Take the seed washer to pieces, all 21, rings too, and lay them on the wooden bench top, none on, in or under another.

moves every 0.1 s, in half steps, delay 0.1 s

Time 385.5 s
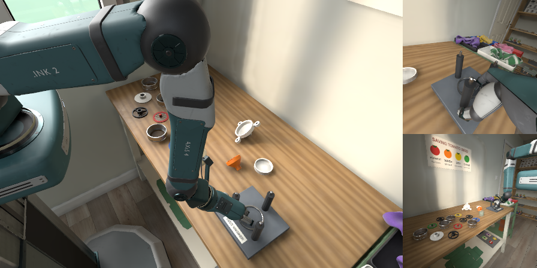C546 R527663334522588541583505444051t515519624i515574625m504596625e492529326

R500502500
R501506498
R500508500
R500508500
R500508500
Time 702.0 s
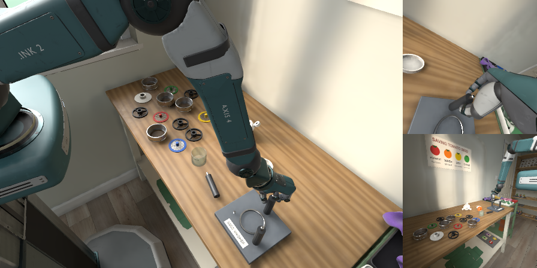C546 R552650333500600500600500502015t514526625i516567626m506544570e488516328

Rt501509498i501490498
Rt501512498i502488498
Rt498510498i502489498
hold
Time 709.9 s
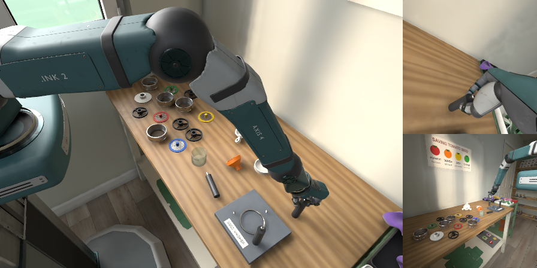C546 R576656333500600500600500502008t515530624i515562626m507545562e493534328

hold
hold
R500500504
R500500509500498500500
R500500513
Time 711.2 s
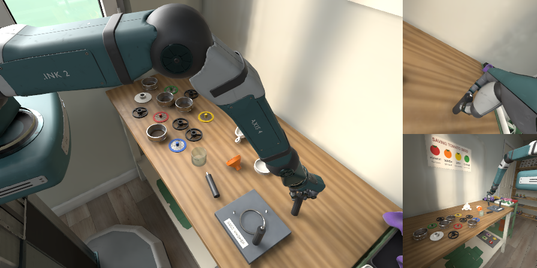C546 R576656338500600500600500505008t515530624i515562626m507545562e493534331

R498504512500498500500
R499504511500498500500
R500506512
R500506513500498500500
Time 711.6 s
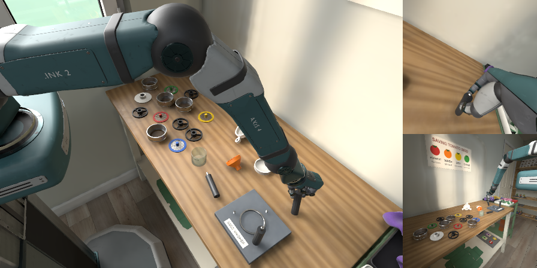C546 R575656341500600500600500506008t515530624i515562626m507545562e493534332

R497506514
R498508512500498500500
R499508511
R499508511500498500500
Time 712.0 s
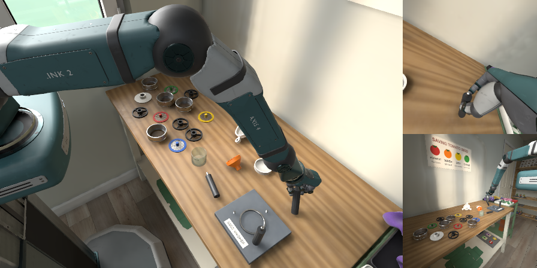C546 R575657343501600500600499508008t516530624i515562626m507545562e493535333

R499508511
R499508511499498502500
R499508511
R500508512500498500500
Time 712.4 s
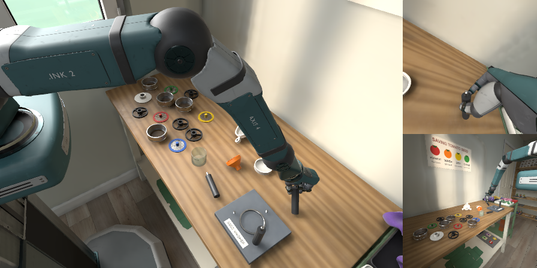C546 R575659346500600500600500509008t516530624i515562626m507545562e493536334

R500508512
R500508512
R499508511500498500500
R499508511
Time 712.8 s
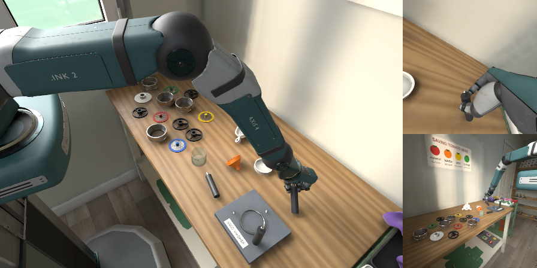C546 R575660347500600500599500510008t516530624i515562626m507545562e493538335

R500508509
R500508509
R500508509500498500500
R500508509
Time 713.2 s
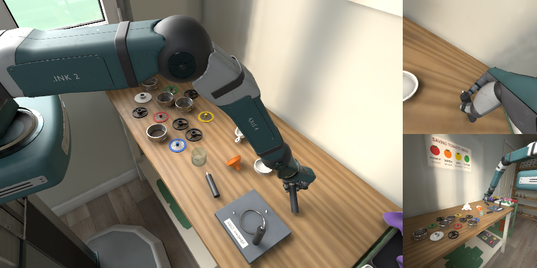C546 R575662349500600500599500511008t516530624i515562626m507545562e493540336

R500510509
R500510509
R500510509500498500500
R501510507
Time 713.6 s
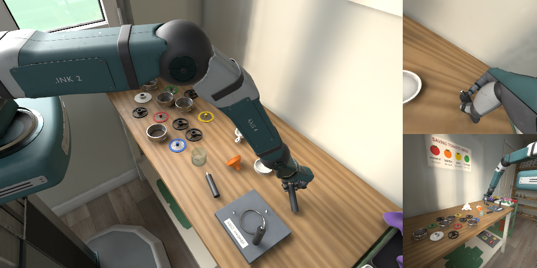C546 R575664351500600500599500512008t516530624i515562626m507545562e493541337

R499510506
R498510508
R498510508
R499512506500498500500
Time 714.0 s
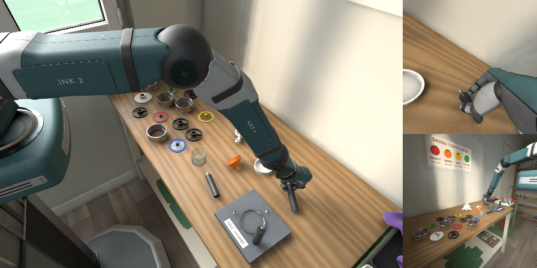C546 R575666352500600500599500513008t516530624i515562626m507545562e493543338

R500512504
R502512505
R502510505
R499512506
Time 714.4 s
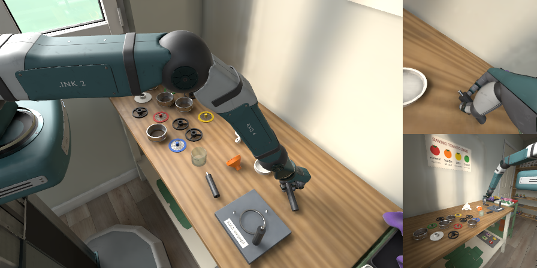C546 R575668353500600500599500514008t516530624i515562626m507545562e493546338

R498512504
R498512504
R499510502
R499508502
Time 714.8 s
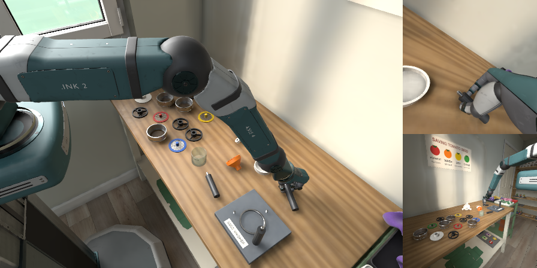C546 R575671354500600500599500514008t516530624i515562626m507545562e493548339

R499504502
R499502502
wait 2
Rt500505499i501495499
Rt500501500i500499500
Rt500498500i500502500
Rt500496500i500504500
Rt500495500i500504500
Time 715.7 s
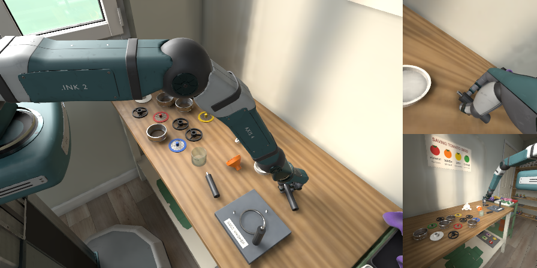C546 R575671354500600500599500514011t515528624i515563626m507545562e493549339

hold
Rt501500500i499504500
Rt500501500
Ri499504500
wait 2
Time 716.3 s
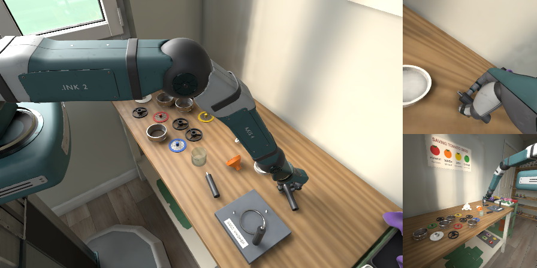C546 R575671354500600500599500514016t515526624i515568625m507545562e493549339

hold
Ri500501500
hold
R500496500
R500484500
R502474501m500499503
R502470501m500499506
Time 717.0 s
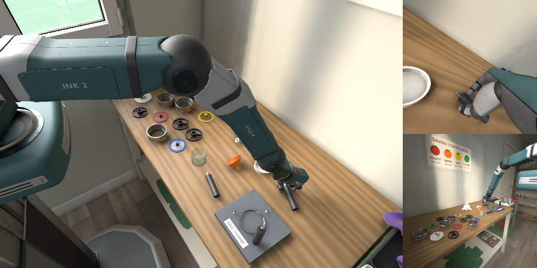C546 R574670354500600500599500514016t515526624i515569625m507545562e493548339

R500476500i501499500
R500486500m499501505
Ri500499500m499501504
hold
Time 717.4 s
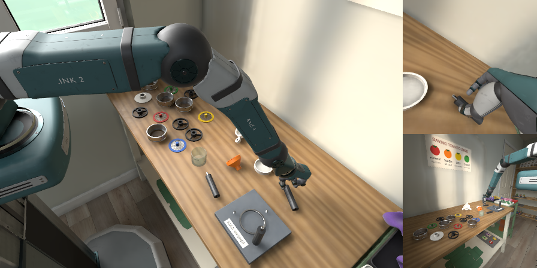C546 R575665354500600500599500514016t515526624i515568625m506545569e493543339

Rm500500502
Rm500500502
hold
R501502498m500500502
hold
Rm500499501
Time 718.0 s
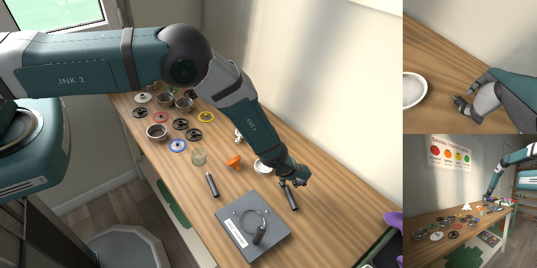C546 R575666354500600500599500514016t515526624i515568625m506545573e493543339

Rm500499501
hold
R500498500t500497500i500503500
R498486499
R496472495
R493454492
R493440487500502500500t500499500
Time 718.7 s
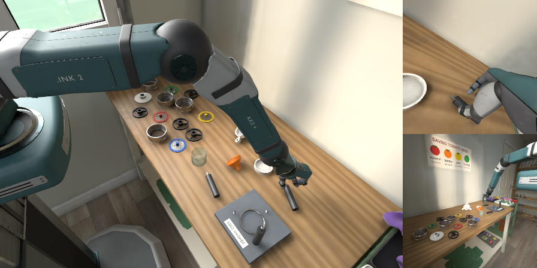C546 R574663354500600500599500514019t515523624i515571625m506544574e493541338

R486426479500504500500
R477420467500504500500
R466428454500506500500
R457442440499510502500
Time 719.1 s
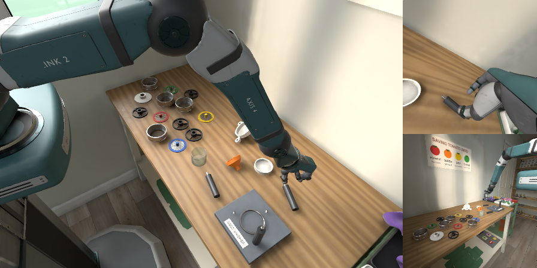C546 R572649349501600500599499512020t515522624i515571625m506544574e491526336

R449458431501512503500
R447468426499512502500
R444478424500514500500
R442486423500514500500
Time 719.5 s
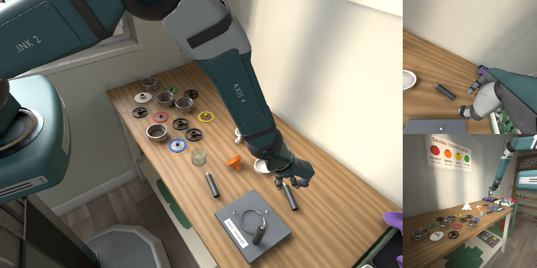C546 R561639336500600500600500504020t515522624i515571625m506544574e486512330

R440498422499516502500
R439508424499516502500
R446510432499514502500
R455508444499512502500
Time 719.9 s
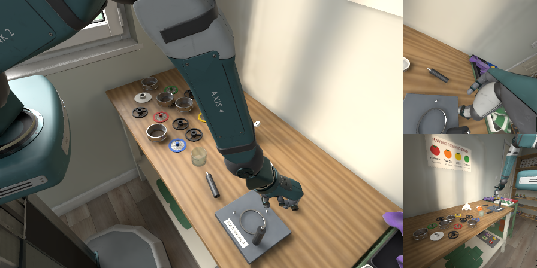C546 R549638321501600500600499493020t515522624i515571625m506544574e482506322

R468506458499510502500
R477504467
R488502480500504500500
R496500491500502500500
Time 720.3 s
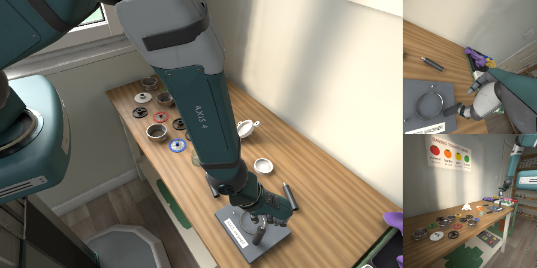C546 R542639312500600500599500486020t515522624i515571625m506544574e481504317

hold
hold
hold
R500504500
R500510500
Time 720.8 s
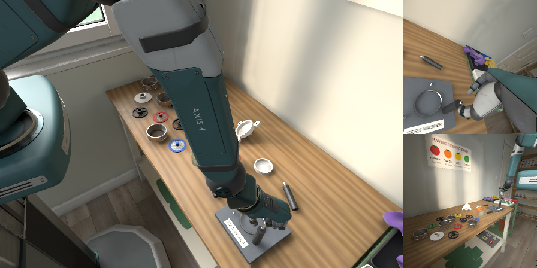C546 R541639311500600500599500485020t515522624i515571625m506544574e481504316

R501514498
R501514498
R500512500
R500512500
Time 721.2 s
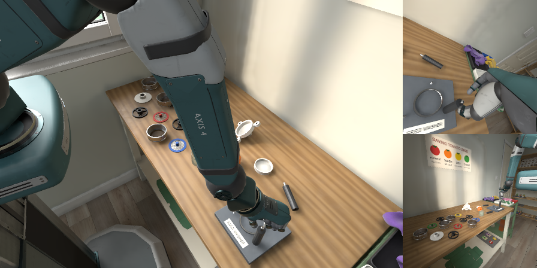C546 R541642311500600500599500485020t515522624i515571625m506544574e482506316

R500512500
R500514500
R500512500
R500512500
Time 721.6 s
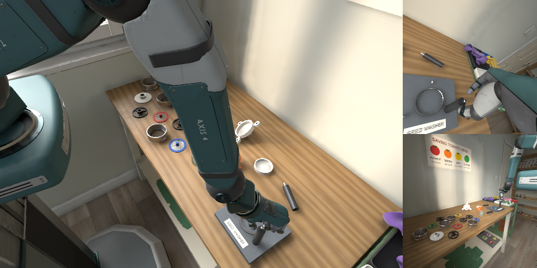C546 R541644311500600500599500485020t515522624i515571625m506544574e483508316

R500512500
R498512499
R498512499
R501512498
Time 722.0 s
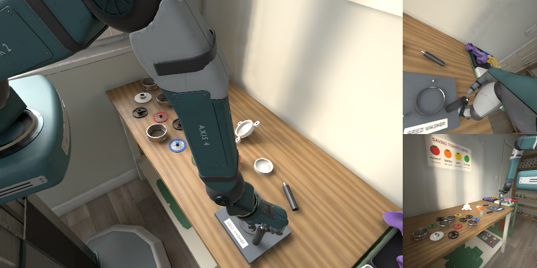C546 R541647311500600500599500485020t515522624i515571625m506544574e484511315

R501512498
R498510499
R498508499
hold
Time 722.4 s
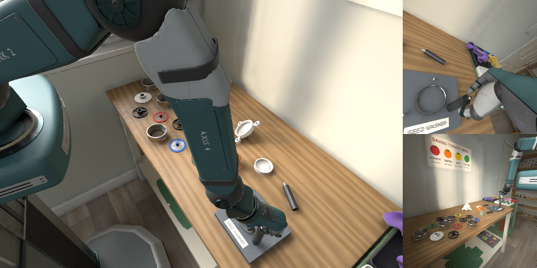C546 R541649310500600500599500485020t515522624i515571625m506544574e485513315

R500502500
hold
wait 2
R499498502
hold
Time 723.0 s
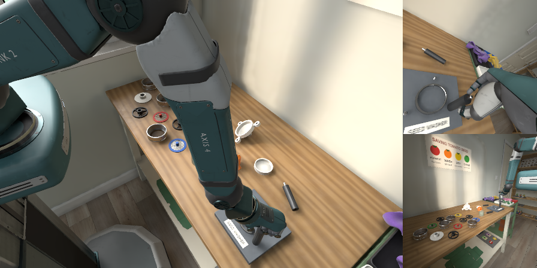C546 R541650310500600500599500485020t515522624i515571625m506544574e486513315

R499500502
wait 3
Rt500505500i500495500
hold
Rt500505500i500494500
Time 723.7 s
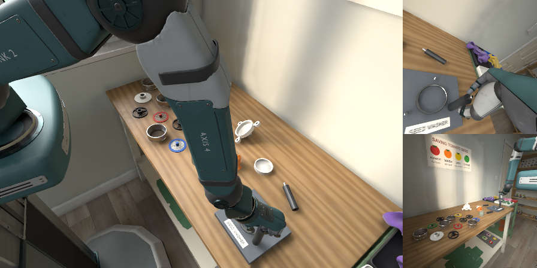C546 R541650311500600500599500485019t515523624i515570626m506543574e486513315

Rt500505500i500494500
Rt500504500i500494500
Rt500499500i501494500
Rt500501499i500498499
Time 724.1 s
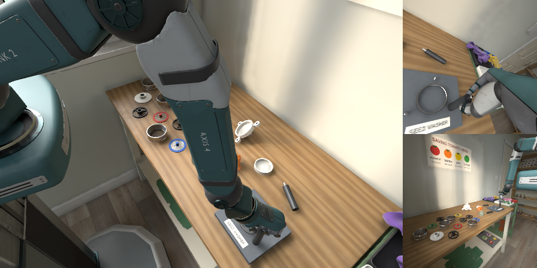C546 R541650311500600500599500485010t515529625i515563626m506543574e486513315

Rt500506498i501495498m500500499
Rt501511497i501492497m500500497
Ri501491498
Rm500500497
Rm500500497
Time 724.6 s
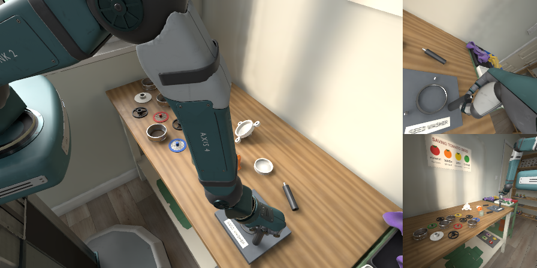C546 R541650311500600500599500485008t516530624i515561626m506544571e486513315

Ri501491497m500500497
Rm500500497
hold
Rm500500497
hold
Rm500500497
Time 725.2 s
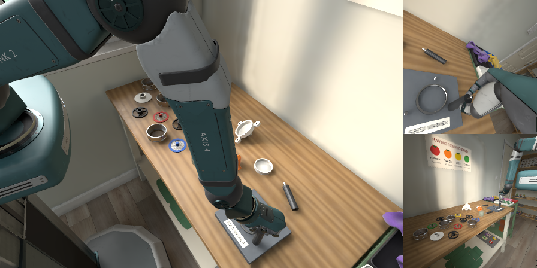C546 R541650311500600500599500485008t516529624i515561625m506544567e486513315

hold
hold
Rm500501498
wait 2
Rt501504499i501496499m500499502
Rt500496500i500504500m500499503
Rt500495500i500505500m500499504
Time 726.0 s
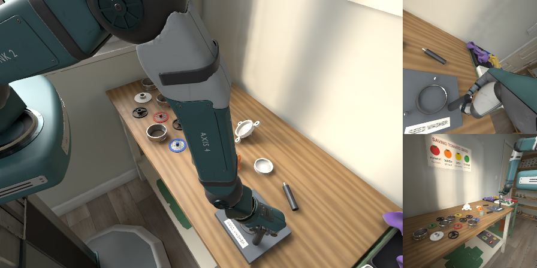C546 R541650311500600500599500485009t516529624i515561625m507545563e486513315

Rm500500503
Rt501498500i499502500
Rm500500502
Rt502501500i500499500
Rt501505499i501495499m500500502
Rt500511498i501489498
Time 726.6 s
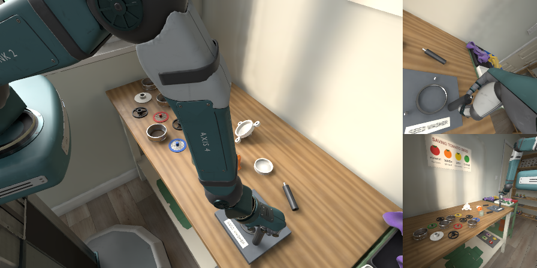C546 R541650311500600500599500485015t517525624i515566625m507544568e486513315

Rt500514498i502486498
Rt498511498i502488498
Rt497510498i502489497m500500501
Rt496511497i502489496
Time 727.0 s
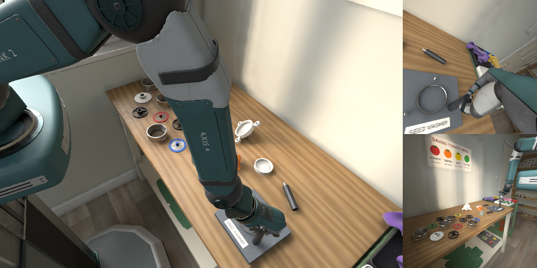C546 R541650311500600500599500485008t517530624i516561626m507544569e486513315

Rt496512497i503488496
Rt496513497i505488496
Rt496514497
Ri503487496
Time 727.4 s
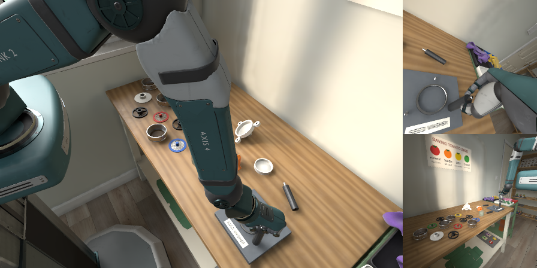C546 R541650311500600500599500485007t512530624i519560626m507544570e486513315

Rt498514498i501487496
Rt500514498i500487496
Rt495502500i503498500
Rt495499500i505501500
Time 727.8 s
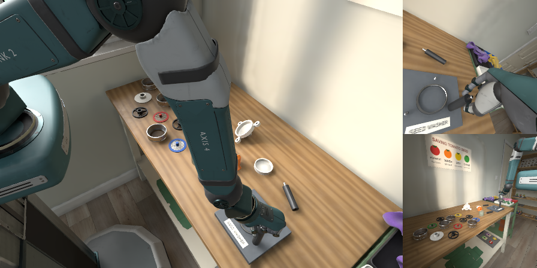C546 R541650311500600500599500485002t505534624i526557625m507544570e485513315

Rt496498500i504502500
Rt500495500i499504500
Rt507493500i492507500
Rt513493500i487507500
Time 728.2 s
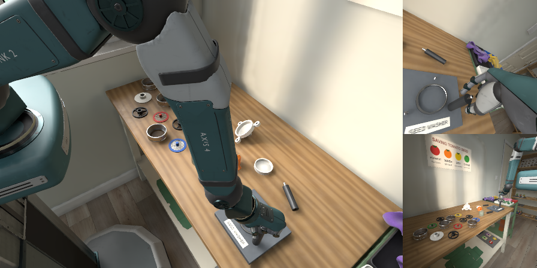C546 R541650311500600500599500485005t501532624i530559625m507544570e486513315

Rt514495500i488504500
Rt509501499i493498499
Rt504508498i498492498
Rt501513498i501487498
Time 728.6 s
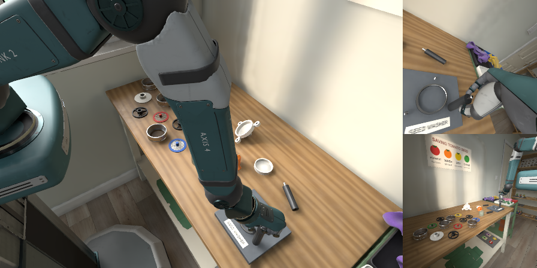C546 R541650311500600500599500485014t516526624i516565625m507544570e486513315

Rt498512498i502488498
hold
Rt497511497i502489496
Rt497511497i503488496
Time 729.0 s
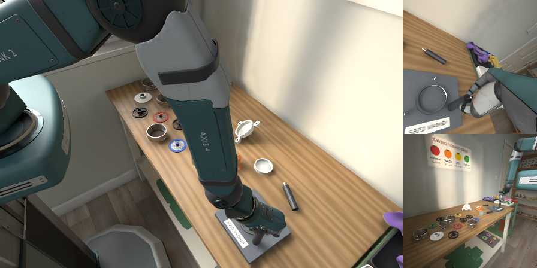C546 R541650311500600500599500485008t515529624i516561626m507544570e486513315

Rt496512497i504488496
Rt497513497i505488496
Rt497514497i504487496
Rt498514498i502487497
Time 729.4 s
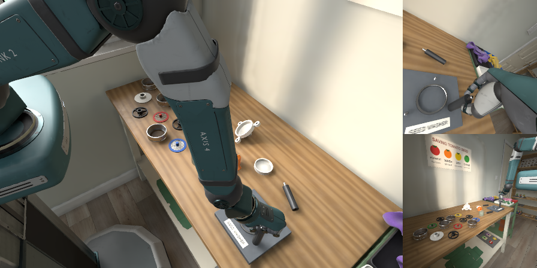C546 R541650311500600500599500485006t510531624i522560625m507544570e486513315

Rt500514498i500487497
Rt496503500i502497500
Rt496500500i504500500
Rt495498500i504502500
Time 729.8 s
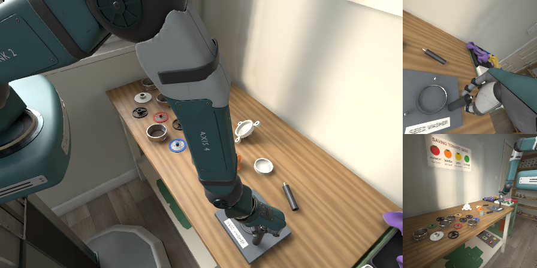C546 R541649311500600500599500485001t504534624i527557626m507544570e485513315

Rt498497500i501503500
Rt504494500i495506500
Rt512493500i489507500
Rt515494500i487506500
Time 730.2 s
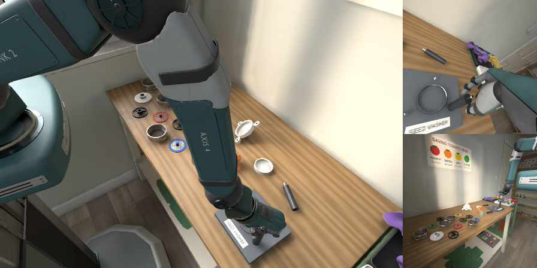C546 R541650311500600500599500485006t502531624i528560626m507544570e486513315

Rt511498499i491501499
Rt506505499i497495499
Rt502511498i500489498
Rt501513497i502487497
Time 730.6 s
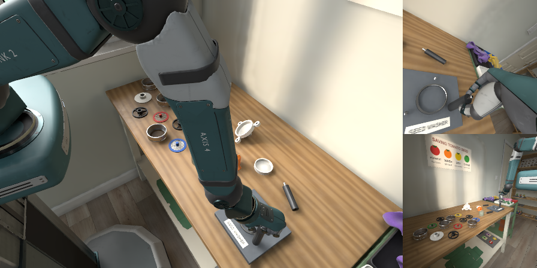C546 R541650311500600500599500485012t516527624i516564625m507544570e486513315

Rt498511498
Rt497511498i502488497
Rt496511497i502488496
Rt496512497i503488496
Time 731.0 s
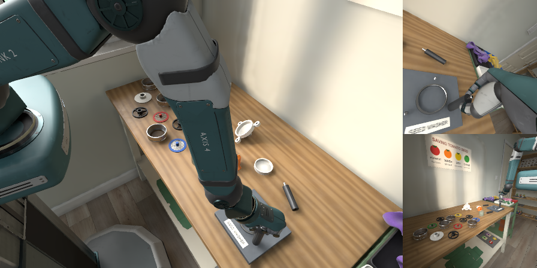C546 R541650311500600500599500485008t515529624i516561626m507544570e486513315

Rt496513497i504488496
Rt497514497i504487496
Rt498514498i503487497
Rt499514498i501486496
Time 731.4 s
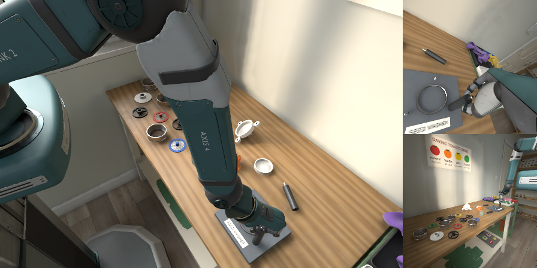C546 R541650311500600500599500485006t509531624i521560626m507544570e486513315

Ri500487496
Rt496502500i504499500
Rt495499500i505501500
Rt496497500i503503500
